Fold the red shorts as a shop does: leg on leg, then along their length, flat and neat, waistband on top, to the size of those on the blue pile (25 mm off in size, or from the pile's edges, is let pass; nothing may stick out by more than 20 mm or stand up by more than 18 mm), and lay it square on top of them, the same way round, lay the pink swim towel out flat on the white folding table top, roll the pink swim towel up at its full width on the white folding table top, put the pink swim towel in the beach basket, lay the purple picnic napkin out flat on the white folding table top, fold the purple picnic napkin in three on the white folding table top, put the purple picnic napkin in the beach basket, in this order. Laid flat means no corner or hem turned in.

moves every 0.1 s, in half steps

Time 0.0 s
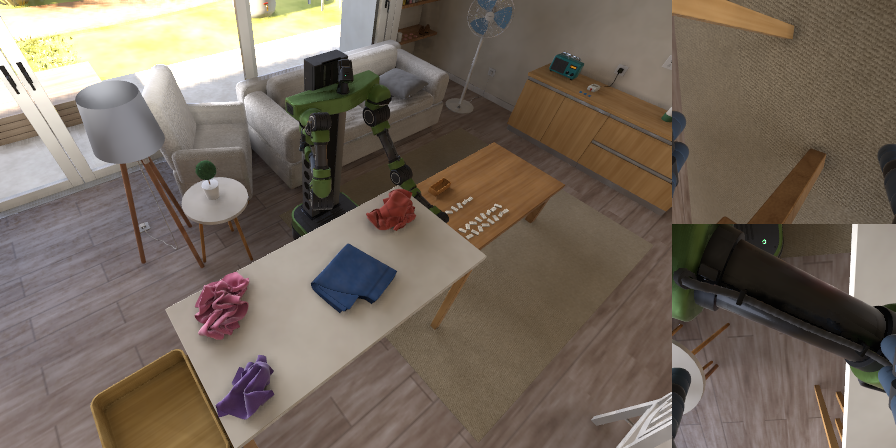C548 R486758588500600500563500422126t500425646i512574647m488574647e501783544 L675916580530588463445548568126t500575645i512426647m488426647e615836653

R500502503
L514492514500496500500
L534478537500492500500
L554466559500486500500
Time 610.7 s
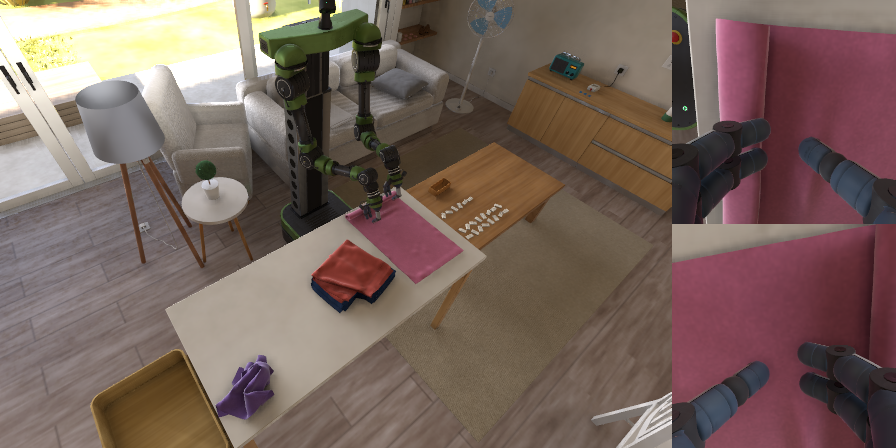C548 R565827558500600500443500582019t500481645i512518647m488518646e489785624 L592819591500600499560499420020t500519645i512482647m488482647e560786688

L501504502
hold
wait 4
R506488495499500498500t500498500i500502500m500502500 L506502498499500498500t500502500i500498500m500499500
R509472493495500497500t500490500i500510500m500510500 L508500494495500497500t500510500i500490500m500490500
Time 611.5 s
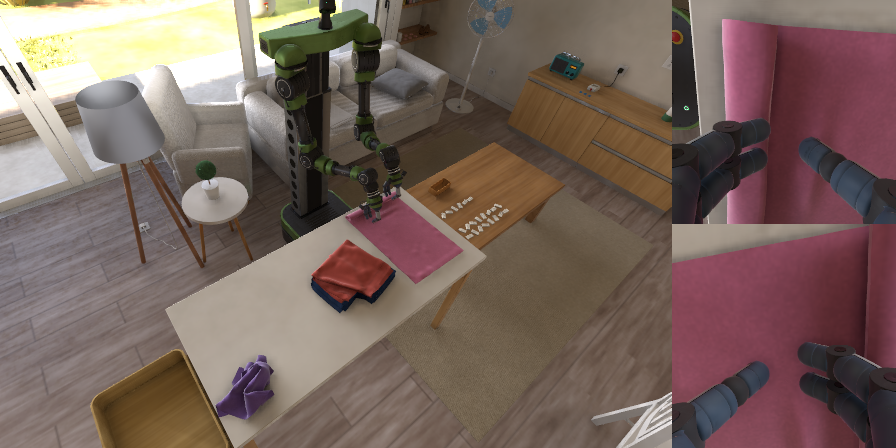C548 R565827558500600500443500582020t500481645i512518647m488518646e489785624 L592819592500600499560499420020t500519645i512482647m488482647e560786688

R513460487491500495500t500482500i500518500m500519500 L511500491491500495500t500518500i500481500m500482500
R511458491491500495500t500482500i500518500m500518500 L509500493489500493500t500518500i500482500m500482500
R496472511493500495500 L504504499
R479488532 L496506508
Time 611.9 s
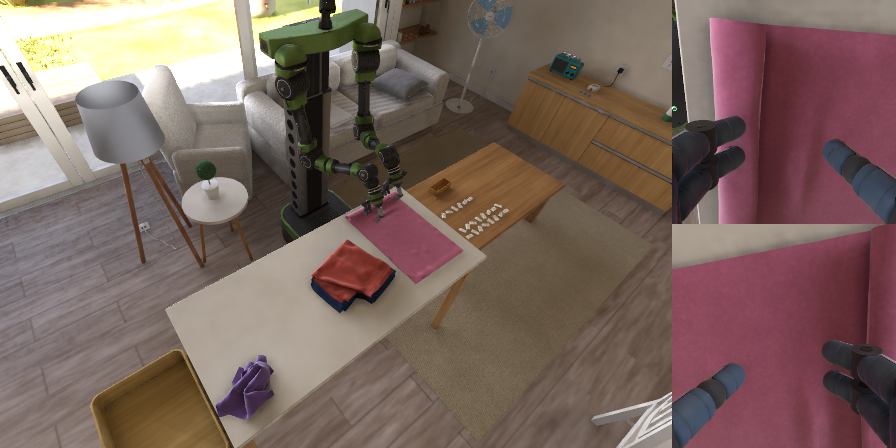C548 R566820556504600495443506582056t500463646i512535647m488536646e489785624 L593819591503600495560494420056t500537645i512464647m488464647e559787690

R464502548 L491510515
R458508556 L488512520
R456510558 L488514520
R458512556 L489516519
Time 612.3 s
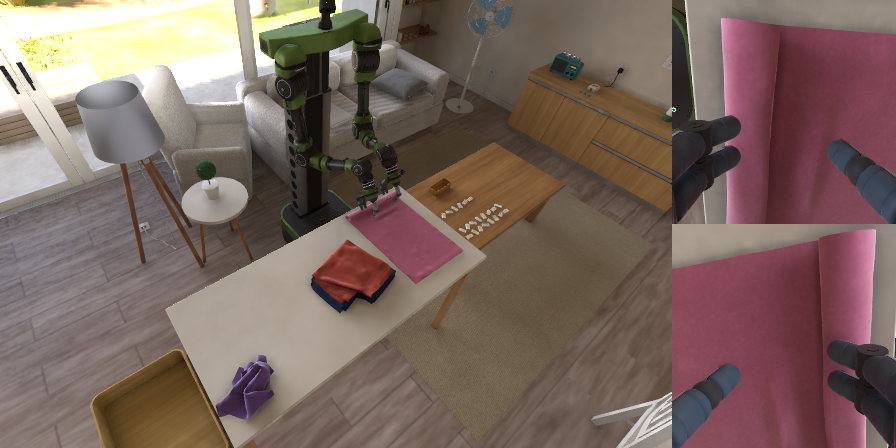C548 R559820564505600494443507582059t500461645i512538647m488537646e481788631 L591820593504600494560493420059t500539645i512463647m488462647e558787693

R469520542 L491522515
R483528524 L495530509
R493534511 L498536507
R498536504 L499538506
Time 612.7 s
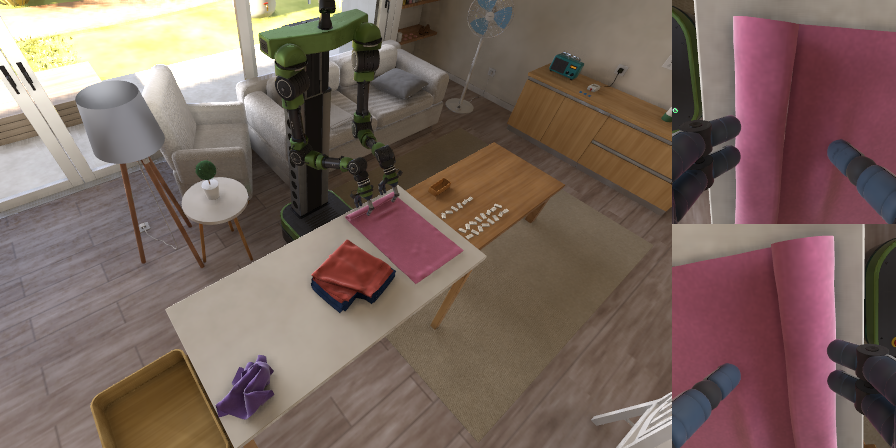C548 R555823570505600494443507582059t500461645i512538647m488537646e475788635 L589823595504600494560493420059t500539645i512462647m488462647e557788696

R500528503 L501528504
hold
L503508500
hold
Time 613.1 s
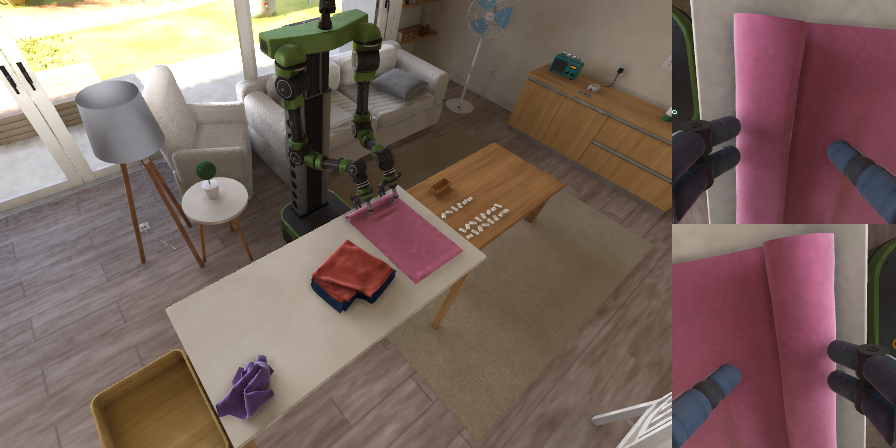C548 R555826570505600495443507582059t500461645i512538647m488537646e474789635 L589827596504600494560493420059t500539645i512462647m488462647e557788697

hold
hold
R505508496 L506510498
R509514493 L509514493
R514512489 L513514487
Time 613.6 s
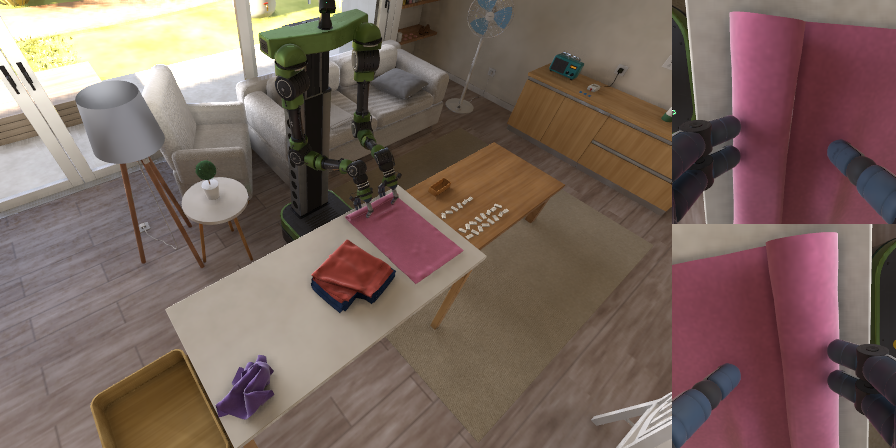C548 R555827570504600495443507582059t500461645i512538647m488537646e474789635 L589828595504600494560493420059t500539645i512462647m488462647e557788697

R516508485 L515508483
R519502482 L518504481
R519500480 L518500481
R519500480 L519500480
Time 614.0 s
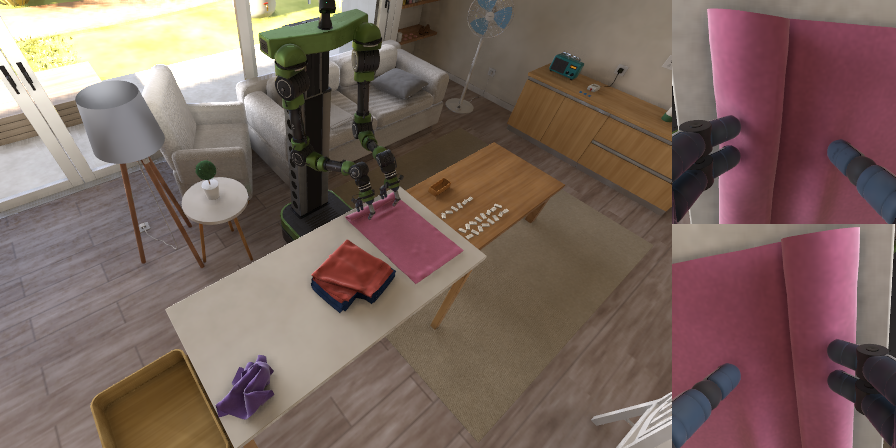C548 R557827567504600495443507582059t500461645i512538647m488537646e477788633 L591828592504600494560493420059t500539645i512462647m488462647e558788694

R519498480 L521500481
R521500478 L521500478
R524500476 L524500476
R526502472 L526500472
